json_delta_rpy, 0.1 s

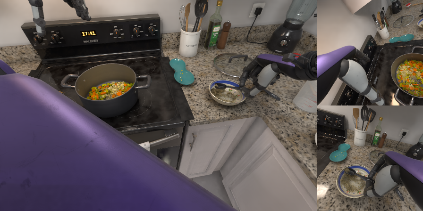R 796 55 60, -13 35 -93, 87 48 6, 0, tips 30 62 196, 31 98 198, 11 79 109, -17 75 98, -39 73 89. L 462 749 312, 0 0 -100, -100 0 0, 168, tips 26 19 216, 37 -182 218, 7 -183 219, -22 -184 213, -49 -181 180. Camera 121 45 547, 55 40 -73, 57 -82 -1

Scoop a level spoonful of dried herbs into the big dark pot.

{}
